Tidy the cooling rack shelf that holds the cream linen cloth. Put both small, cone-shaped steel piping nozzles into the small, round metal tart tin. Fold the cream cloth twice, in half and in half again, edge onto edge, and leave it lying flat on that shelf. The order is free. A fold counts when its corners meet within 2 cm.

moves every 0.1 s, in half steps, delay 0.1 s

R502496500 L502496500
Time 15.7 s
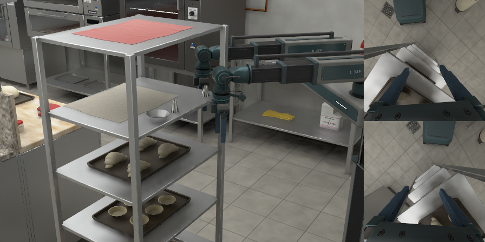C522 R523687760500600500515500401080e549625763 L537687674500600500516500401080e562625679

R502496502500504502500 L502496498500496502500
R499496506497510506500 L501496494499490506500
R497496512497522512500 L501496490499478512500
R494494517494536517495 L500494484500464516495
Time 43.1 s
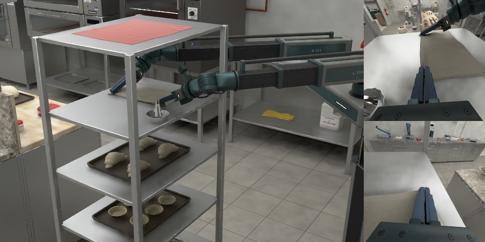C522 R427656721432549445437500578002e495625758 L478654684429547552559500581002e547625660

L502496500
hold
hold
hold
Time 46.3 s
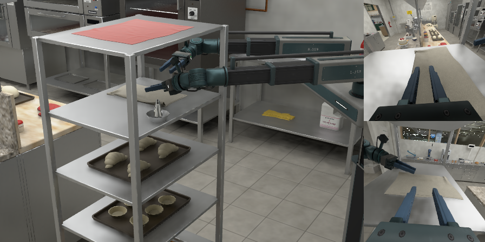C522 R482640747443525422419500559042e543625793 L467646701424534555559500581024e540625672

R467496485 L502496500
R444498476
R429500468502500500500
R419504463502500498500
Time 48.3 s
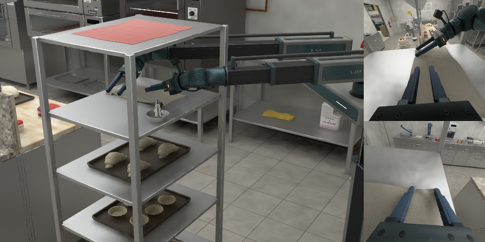C522 R428656720449550430419500559056e485624765 L467646701424534555559500581024e539624672

R500496502
R504482504493500505500
R511464511487500511497
R534452524483500512500
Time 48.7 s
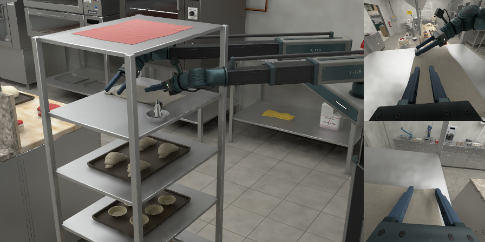C522 R428653721447544427419500559057e487625767 L466646701424534555559500581024e539625672

R557448536481500512494
R576454542485500510500
R588464541489500509495
R594472542491500507500
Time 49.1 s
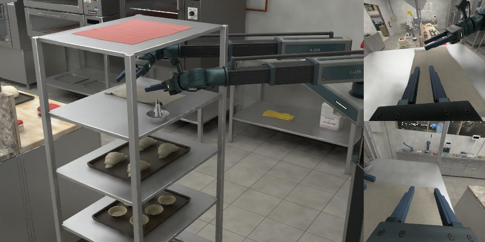C522 R443645729444532423419500559048e503625777 L467646701424534555559500581024e540625672

R594478542493500505500
R594482542494500503500
R594484540496500504496
R593486538
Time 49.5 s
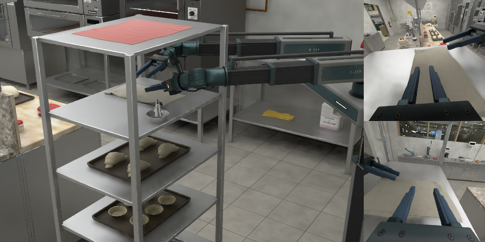C522 R463642738443527422419500559044e524625786 L467646701424534555559500581024e539625672

R585490535498498502500
R572492528
R558494522498500500500
R545494515
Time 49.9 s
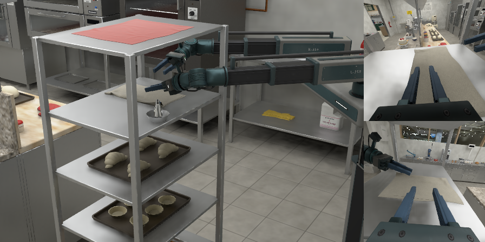C522 R478641745443525422419500559044e539625791 L467646701424534555559500581024e539625672

R531496509
R517496506
hold
hold
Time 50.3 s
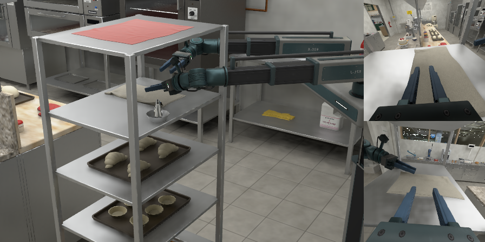C522 R482640746443525422419500559044e543625793 L467646701424534555559500581024e539625672

hold
hold
R492504485504500498500 L486504503498500498500
R481516468509500495500 L467514509495500493500
R469530449513500491500 L455528511491500487500
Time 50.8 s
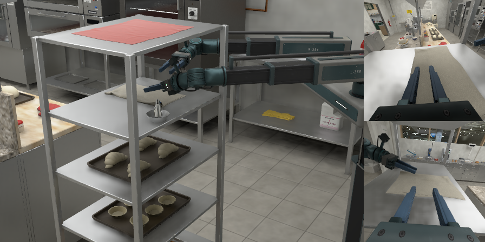C522 R480642743444528422419500559044e541625790 L463648702425537555559500581024e535625673

R464540438517500488500 L455536511488500485500
R468546444520500486500 L469534509488500485500
R476544457520500486500 L483526504491500487500
R487536472517500488500 L496512502495500493500
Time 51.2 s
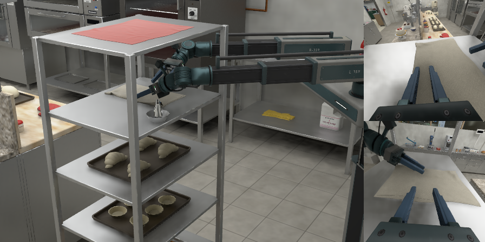C522 R473652732447543427419500559044e532625777 L455655704429548552559500581024e525625676

R494528485513500491500 L502502500
R496516496509500495500
R500504498
R502500498500500500497
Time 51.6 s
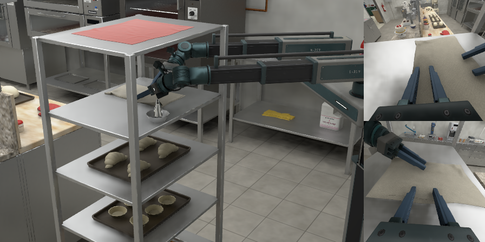C522 R472656730449550430419500559044e529624774 L455656704430549551559500581024e524624676

hold
hold
R502500498500500500490
hold
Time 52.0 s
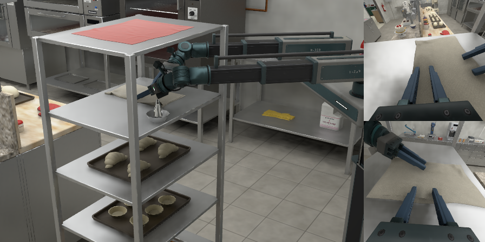C522 R472656730449550430419500559033e529625774 L455656704430549551559500581024e524625676

R502500500500500500510
hold
hold
hold
hold
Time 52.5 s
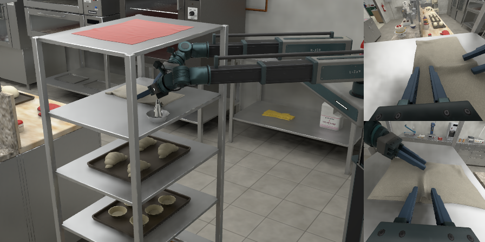C522 R472656730449550430419500559042e529625774 L455656704430549551559500581024e524625676

R502492500498500502500
R502486500496500504504
hold
hold
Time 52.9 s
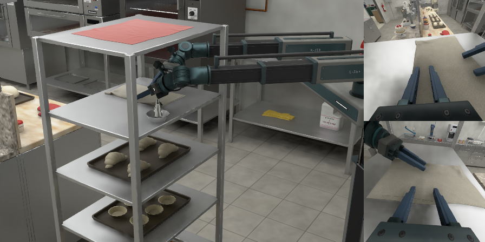C522 R472655730448548429419500559046e530625775 L455656704430549551559500581024e524625676

R500502500502500498500
R502508500504500496500
R502506498
hold
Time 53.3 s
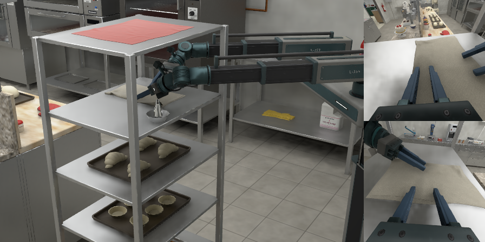C522 R472656730449550430419500559047e529625774 L455656704430549551559500581024e524625676

hold
R502500498500500500490 L502500500500500498490
R502500498502500498490 L502500500500500500490
R502500498500498500490 L506500503500500500490
R502500498500498500490 L507500507
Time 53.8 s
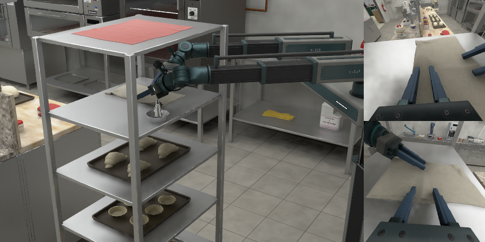C522 R472656730449550430419500559037e529625774 L456656704430549551559500581015e525625676

R502500500500500498490 L507500509500502500493
R502500500500500498490 L507500509500502500493
R502500500502500500490 L507500509500500500493
R502500500502500500490 L507500509
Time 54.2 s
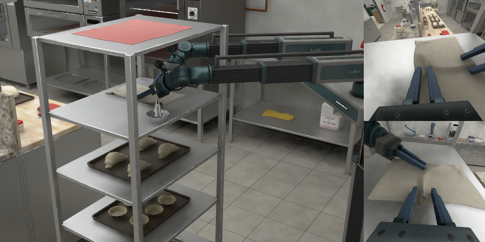C522 R472656730449550430419500559027e529625774 L457656705430549551559500581014e526625678

R502500500500500500490
R502500500500500498490 L502500502500500500495
R502500500500500498490
R502500500502500500491
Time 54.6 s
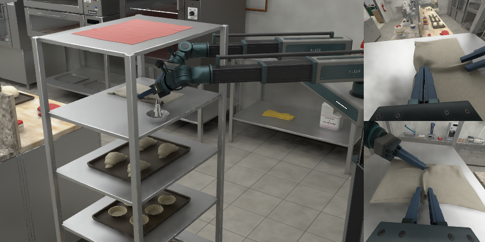C522 R472656730449550430419500559017e529625774 L457656706429549551558500581002e526625678

R502500498502498500492
R502500498500498500492
R500500500500500498500
R500500500500500500495
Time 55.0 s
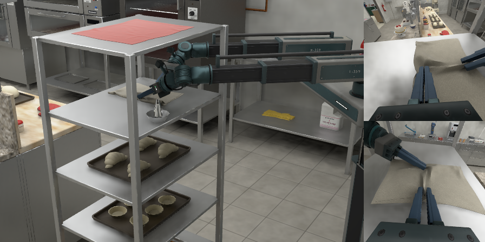C522 R472656730449550430419500559007e529625774 L457656706430549551559500581002e526625678

R502500500502500500500
hold
hold
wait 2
R506482497493500505490 L506482497505502507500
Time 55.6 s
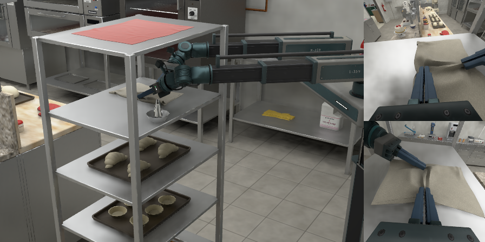C522 R472656730449550430419500559004e529625774 L457656706430549551559500581002e526625678

R513458493483500512500 L513460493512502515500
R523430488472500519500 L524432486519500526500
R534406483465500527500 L534408479525500535500
R542392478461500530500 L541396472528500537500
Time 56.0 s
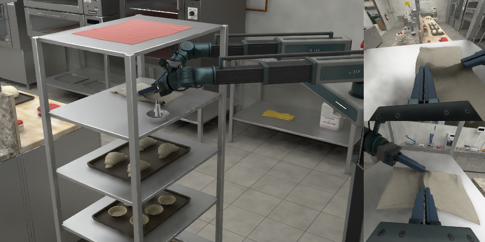C522 R474646728445534424419500559003e536625776 L460647704424534556559500581002e534625673

R545390475461500530500 L544396466528500537500
R545394473461500528500 L546400465526500537500
R545400473463500526500 L546406465525498535500
R543412476469500523500 L540420468521498528500
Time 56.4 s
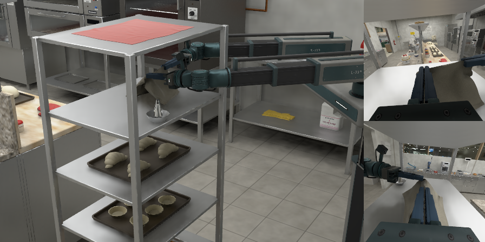C522 R484623721441497419419500559003e547625773 L470625696419499559559500581002e545625666

R538428482474500519500 L535434473518500522500
R528446487480500514500 L524450478512500517500
R519462492487500509500 L518464484509498513500
R512478499493500505500 L509480489
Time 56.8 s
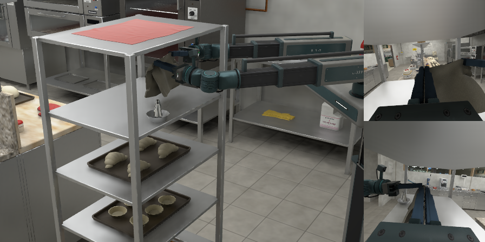C522 R490613718442481421419500559003e552625769 L476615693421484559560500580002e550625663

hold
hold
hold
hold
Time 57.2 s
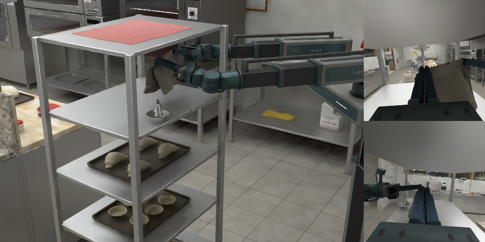C522 R490612717442479421419500559003e552625769 L476614692421482558559500580002e551625663

hold
hold
hold
hold
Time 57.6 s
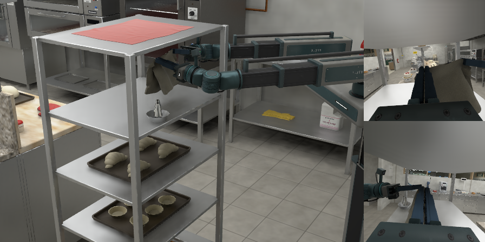C522 R490612717442479421419500559003e552625769 L476614692421482558559500580002e551625663

hold
hold
hold
hold
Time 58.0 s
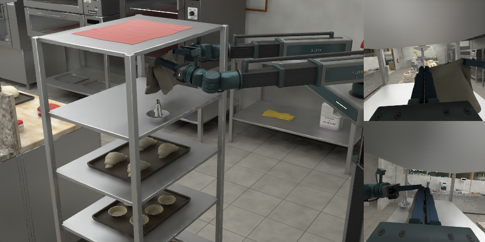C522 R490612717442479421419500559003e552625769 L476614692421482558559500580002e551625663

hold
hold
hold
hold
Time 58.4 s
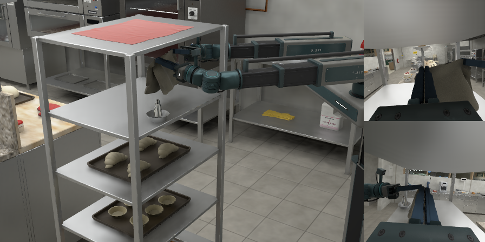C522 R490612717442479421419500559003e552625769 L476614692421482558559500580002e551625663

hold
hold
hold
hold
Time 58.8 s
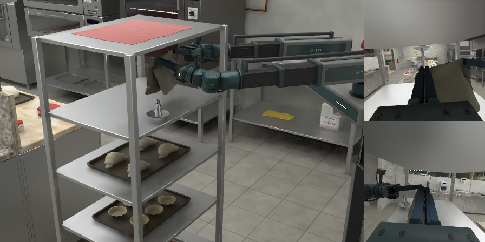C522 R490612717442479421419500559003e552625769 L476614692421482558559500580002e551625663

hold
hold
hold
hold
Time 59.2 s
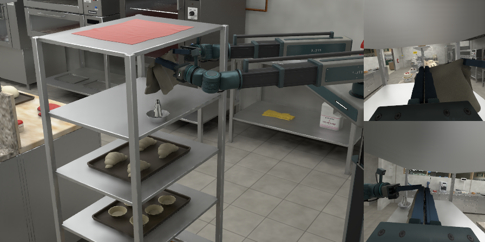C522 R490612717442479421419500559003e552625769 L476614692421482558559500580002e551625663

hold
R502496504 L498498498
R493504511502500498500 L487504507498498498500
R480514522507500495500 L474514517495498493500
R462530532513500491500 L459530528491500487500
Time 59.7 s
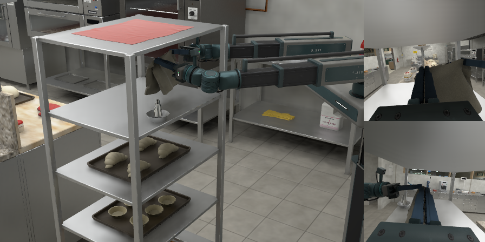C522 R488613719442482421419500559003e550625770 L474615694420485559559500581002e548625665

R452544539517500488500 L450542535488500483500
R447556541522500484500 L446554539484498480500
R447562541524500482500 L446562539482498476500
R450566539526500481500 L448564539481498474500
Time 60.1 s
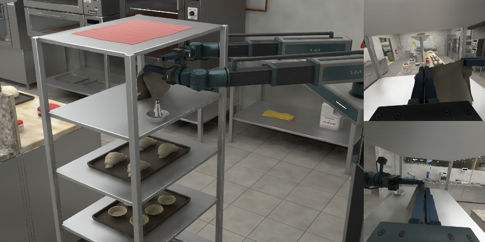C522 R477625727441500419419500559003e539625777 L462627702419502559559500581002e538625671

R450568539526500481500 L450566539480500476500
R450566539526500481500 L450562539480500476500
R448562539524500482500 L447560541482500476500
R448560539524500482500 L447556541482500476500
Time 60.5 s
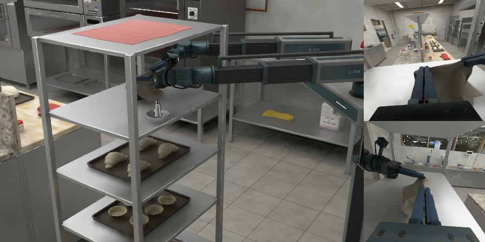C522 R465639735443522421419500559003e526625783 L450640711422525558559500581002e525625679

R452558535524500482500 L452552539484500478500
R461550528522500484500 L460548532484500480500
R472542521519500488500 L471542523486498482500
R482532514515500490500 L484532514490498485500
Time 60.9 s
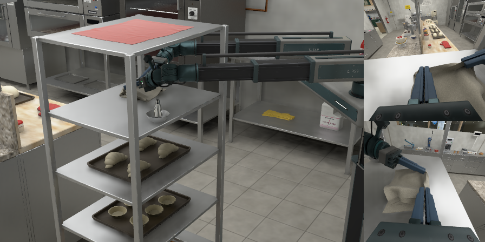C522 R456651742446541426419500559003e515625786 L441651717427542553559500581002e512625687

R493522507511500493515 L493522507491500489524
R500510502506500497500 L500510502495500493500
L502502500
hold
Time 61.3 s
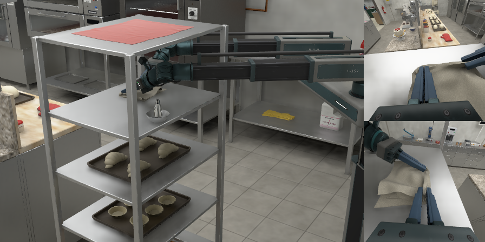C522 R454654743448547428419500559018e512625786 L439655719429548551559500581014e509625689

hold
hold
hold
L499496494
L497496492
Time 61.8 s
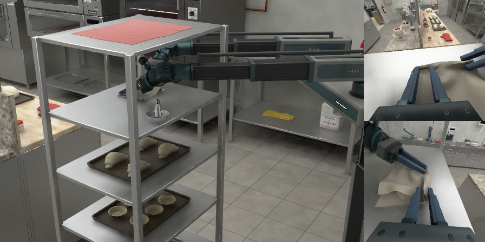C522 R454654743448547428419500559018e512625786 L439655718429548551559500581025e509625689

L495496489
R502492500498500502500 L495492487502500502500
R504476504491500505500 L501478490505500509500
R507458509485500510500 L515460492510500515500
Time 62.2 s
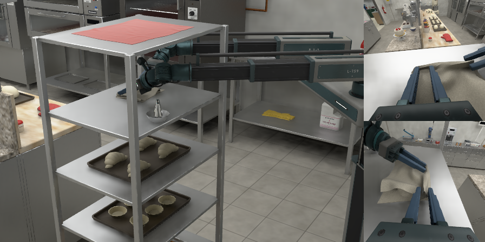C522 R454653743447544427419500559018e513625787 L438654716428546552559500581025e509625686

R521446514480500514500 L540444484516500520500
R534442520480500516505 L561436472518500522500
R546450523483500512500 L581442460514500522500
R554462524487500509510 L591454455510500517503
